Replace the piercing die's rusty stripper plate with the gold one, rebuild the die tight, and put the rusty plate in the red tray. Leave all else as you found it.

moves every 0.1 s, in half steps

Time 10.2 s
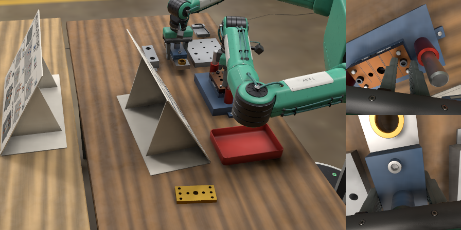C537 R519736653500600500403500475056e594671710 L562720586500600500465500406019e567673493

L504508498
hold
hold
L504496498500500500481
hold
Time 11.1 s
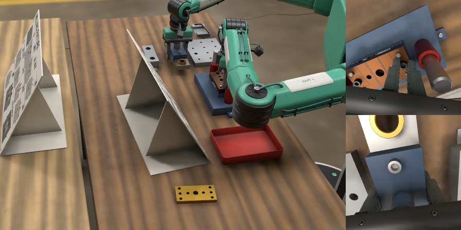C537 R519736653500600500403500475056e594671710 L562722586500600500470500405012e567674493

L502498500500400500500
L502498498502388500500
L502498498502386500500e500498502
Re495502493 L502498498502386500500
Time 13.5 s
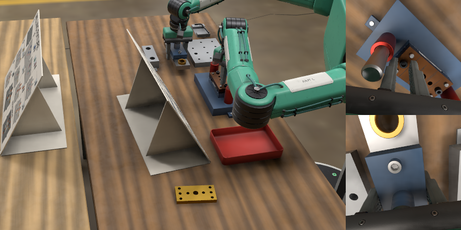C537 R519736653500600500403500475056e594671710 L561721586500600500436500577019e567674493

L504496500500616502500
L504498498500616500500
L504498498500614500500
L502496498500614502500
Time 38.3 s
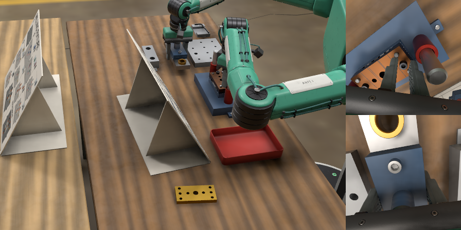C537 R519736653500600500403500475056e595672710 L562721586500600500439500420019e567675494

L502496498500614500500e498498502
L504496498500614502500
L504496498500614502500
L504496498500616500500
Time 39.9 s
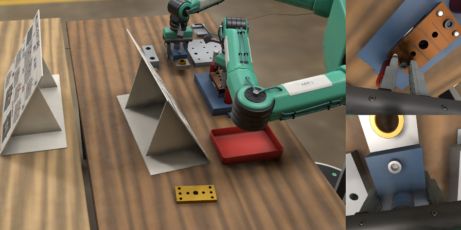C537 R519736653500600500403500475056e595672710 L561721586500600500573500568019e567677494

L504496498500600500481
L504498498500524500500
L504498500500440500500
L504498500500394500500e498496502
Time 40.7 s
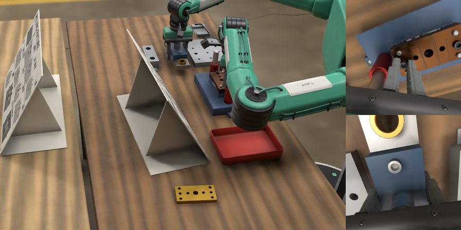C537 R519736653500600500403500475056e595673710 L561721586500600500519500598012e567676494

L504498498500386500500e500496502
L504498498500386500500
L504498498500386500500
L504498498500386500500
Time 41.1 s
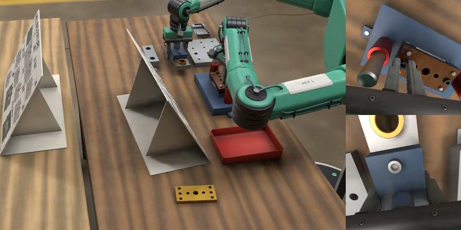C537 R519736653500600500403500475056e594672710 L562721586500600500441500581012e567676494

L504498498502386500500e500498500
L504498498502388500500
L504498498500388500500
L504498498500386498500
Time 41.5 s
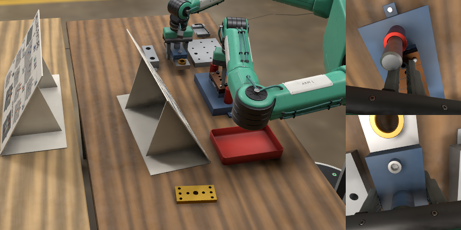C537 R519736653500600500403500475056e595672710 L562721586500600500401500513012e567675494

L504498498502386500500e500498504
L504498498502386500500
L504498498500386500500
L504498498500386498500e498496502
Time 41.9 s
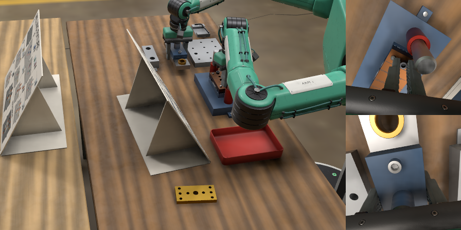C537 R519736653500600500403500475056e595672710 L561721586500600500423500436012e567675494

L504498498502394500500
L504498498502432500500
L504498498500474500500
hold
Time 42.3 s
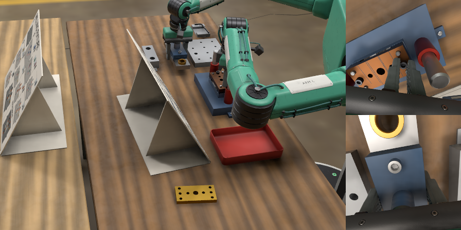C537 R519736653500600500403500475056e595673710 L561721586500600500464500407012e567674493

hold
L504498498500500500515
L504498498500500500507
hold
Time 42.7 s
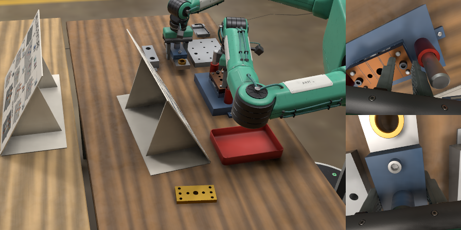C537 R519736653500600500403500475056e595673710 L562721586500600500464500407026e567674494

hold
L504496500
hold
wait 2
L502494498
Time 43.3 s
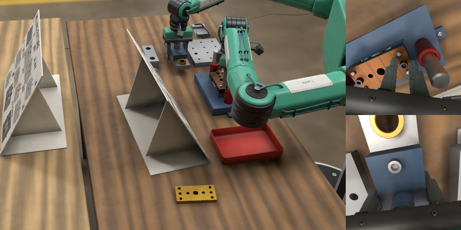C537 R519736653500600500403500475056e595673710 L562721586500600500464500407019e567674494

L502480502
L501466512
L493472544
L486488577
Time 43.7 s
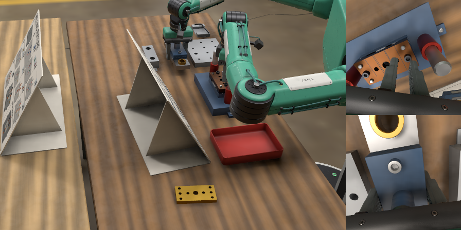C537 R519736653500600500403500475056e595673710 L560716590500600500464500407019e565672498

L482498593
L483500585
L490510555
L498520524
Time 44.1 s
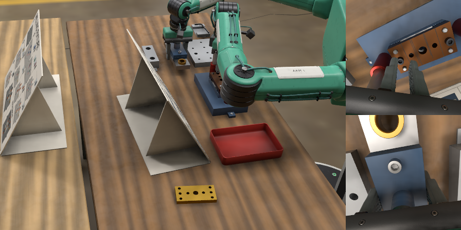C537 R519736653500600500403500475056e595673710 L556717606501600499464499407019e561672515

L502524504
L502522498
L504512498
hold
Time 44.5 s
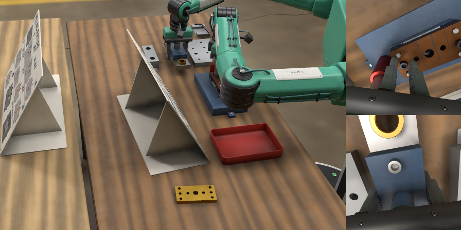C537 R519736653500600500403500475056e595673710 L556722607500600499464499407019e561675515

hold
L502496498502500500481
hold
hold
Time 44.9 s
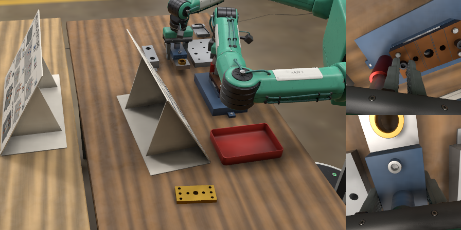C537 R519736653500600500403500475056e595673710 L556722607500600500464500407012e561675515

hold
L504496500500492500500
L504496500500454500500e499498506
L504498500500414500500
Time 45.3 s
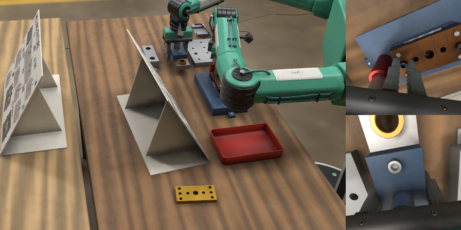C537 R519736653500600500403500475056e595672710 L556722607501600500476500403012e561675515

L504498500502390502500e500496504
L504498500502386500500
L504498500502386500500
L504498500502394500500
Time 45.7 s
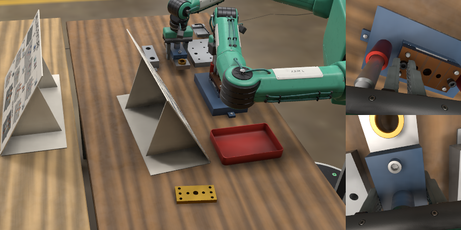C537 R519736653500600500403500475056e595672710 L556722607500600500553500415012e561674515

L504498500500432500500
L504498500500482500515
L504496498500540500507e498494500
L504494498500586500500
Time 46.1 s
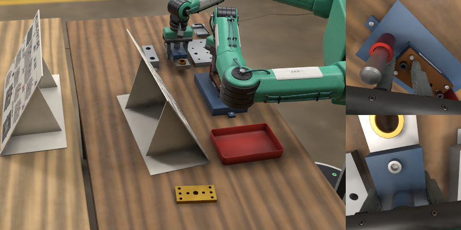C537 R519736653500600500403500475056e595672710 L556722607500600499567499426027e561674515

L504494498500610500500
L504494498500614500500
L504494498500612500500
L504494498500612502500e500500502
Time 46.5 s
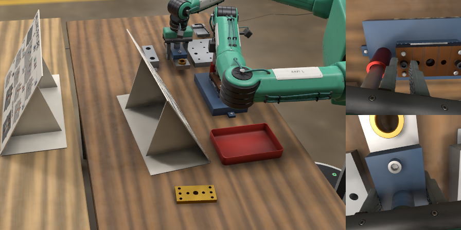C537 R519736653500600500403500475056e595672710 L556721607500600500504500400019e561675515

L504494498500608502500
L504496498500606500500
L504498498500604500500e500504502
L502498498500602500500
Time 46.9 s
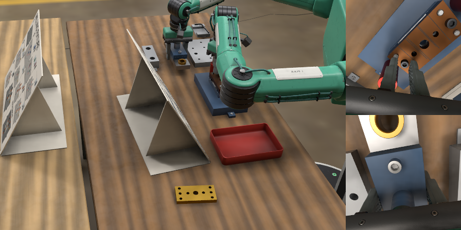C537 R519736653500600500403500475056e595672710 L556721607500600500426500433019e561675515

L502496496500602502500
L504496496500602502500
L504498498500602500500e500500504
L504498498498602500500
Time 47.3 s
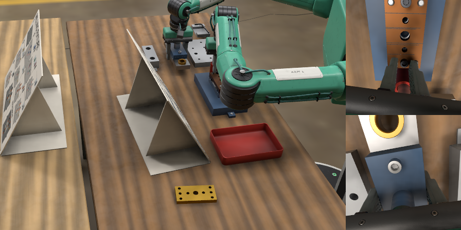C537 R519736653500600500403500475056e595672710 L556721607500600500400500500019e561675515

L504496498500602502500
L504498498500602502500
L502498498500602500500
L502498498500602500500e500500504
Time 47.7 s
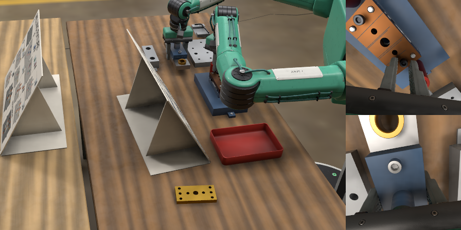C537 R519736653500600500403500475056e595672710 L556721607500600500420500560019e561675515

L504496498500604502500
L504496498500604502500
L504496498500602500500
L502498498500588500481
